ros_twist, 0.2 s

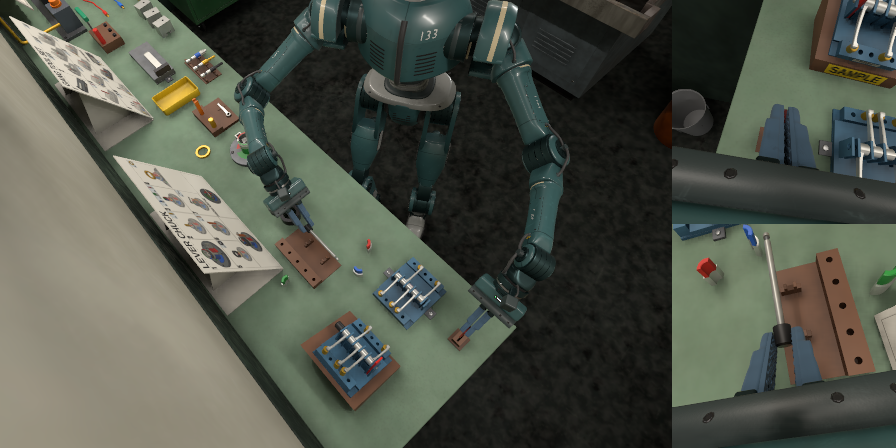R 573 -132 75, 34 58 -75, 87 -50 1, 17. L 725 326 114, 67 -38 -64, -49 -87 0, 3. Base. Camera 977 170 1062, -39 -20 -90, -32 94 -7

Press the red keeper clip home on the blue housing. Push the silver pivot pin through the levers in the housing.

right_twist: {linear: {x: -0.043, y: 0.188, z: 0.033}, angular: {x: 0.02, y: 0.01, z: -0.01}}
right_gripper: {position: 0.000}
left_twist: {linear: {x: -0.085, y: -0.159, z: 0.037}, angular: {x: 0.00, y: 0.00, z: 0.00}}
left_gripper: {position: 0.000}
cmd_vel: {linear: {x: 0.000, y: 0.000}, angular: {z: 0.00}}
